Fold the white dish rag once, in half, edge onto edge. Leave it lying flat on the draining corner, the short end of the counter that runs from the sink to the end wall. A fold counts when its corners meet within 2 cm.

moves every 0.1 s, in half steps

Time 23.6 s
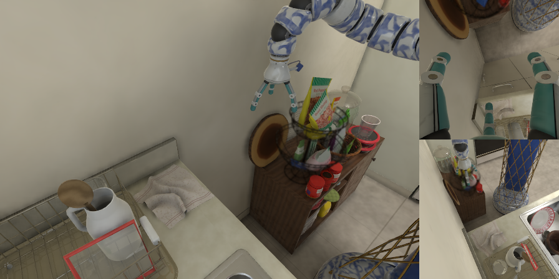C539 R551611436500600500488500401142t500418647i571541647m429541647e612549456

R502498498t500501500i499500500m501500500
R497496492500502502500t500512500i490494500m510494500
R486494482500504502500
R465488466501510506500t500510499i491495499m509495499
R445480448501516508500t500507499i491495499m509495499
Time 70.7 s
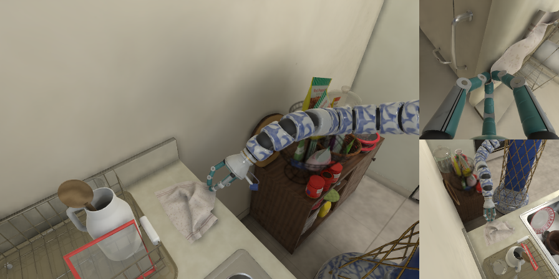C539 R495661381425562476441421481005t500494648i510507648m488507647e606628426

R506496501i497498499m505498500
R506494501t500503498m506497499e505492509
R506494501i497497498m507496499e505492509
R506496499m505497499e503492506
Rt500515492i484490490m515492490e502498502
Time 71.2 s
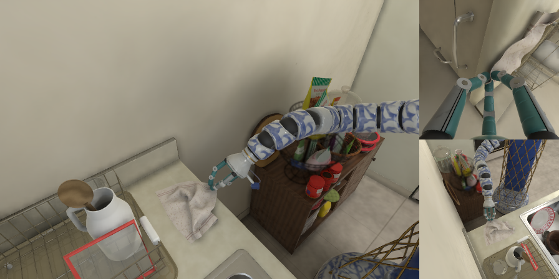C539 R496661381425562476441421481004t500494648i510506648m490505649e607627428

Rt500525485i472483479m526485479
Rt500532478i465479468m534480469
hold
Rt500530478m533480469
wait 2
R500490500
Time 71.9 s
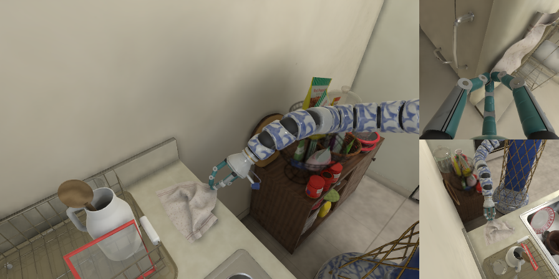C539 R496661381425562476441421481001t500496648i508507647m491506648e607627428

R496482500500500498500
R490466501500502496500
R484456500501504492500
R478448500503506490500
R470444499503506488500
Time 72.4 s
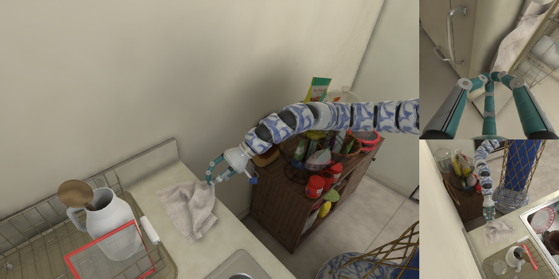C539 R493654382427564477438423482001t500496648i508507647m491506647e602623427

R462450500504508484500
R454450499504510482500
R450456495504510480500
R447460492504510480500
R443466490504510480500
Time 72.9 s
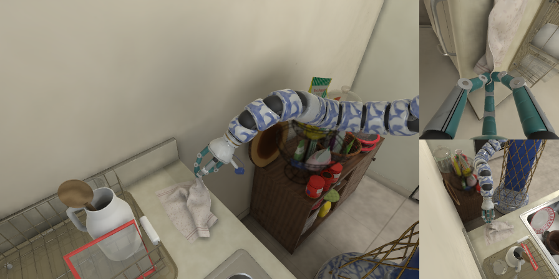C539 R483644382435574483428432484001t500496648i508507647m491506647e586613420

R441478490504510480500
R441480486504510482500
R447488488504510482500
R457488489503510486500
R473494493503508490500
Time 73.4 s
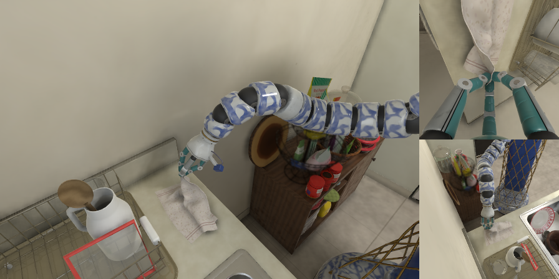C539 R470641380445583488418444489001t500496648i508507647m491506648e569604407

R486494495505504494500
R496496498
hold
hold
R502500498
hold
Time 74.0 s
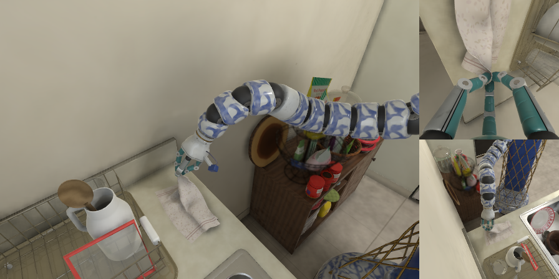C539 R468641380447584491417446489001t500496648i508507647m491506647e566602404

hold
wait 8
R497504494500502498500
R491510487500502496500
R482522476501504494500
R475530467503506490500
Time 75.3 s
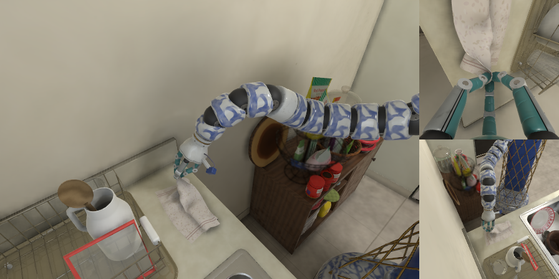C539 R467643378449585491415448490001t500496648i508507647m491506648e565602401

R468536458503506488500
R462536458503508486500
R458532457503508486500
R454528459503508486500e438470405
R454518461503508488500e433464412
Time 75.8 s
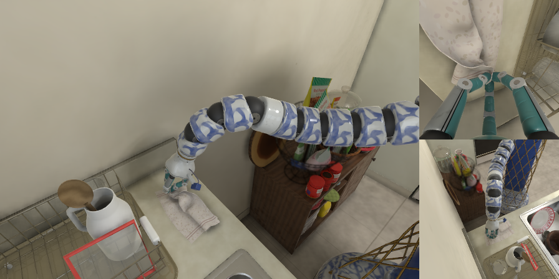C539 R458652371458590495410457494001t500496648i508507647m491506647e554597382

R454512463503506490500e438452421
R461506468505504492500e445448432
R471502473505504492500e454444443
R482500482
hold
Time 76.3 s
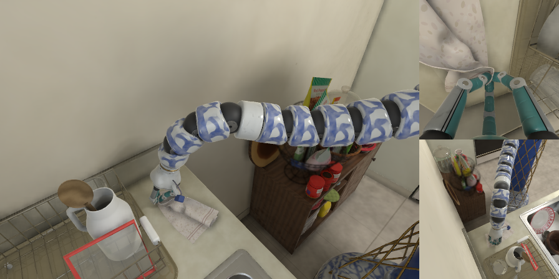C539 R450654364464593498407464496001t500496648i507507647m491506647e542587368

hold
hold
hold
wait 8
R503492508
R506484519
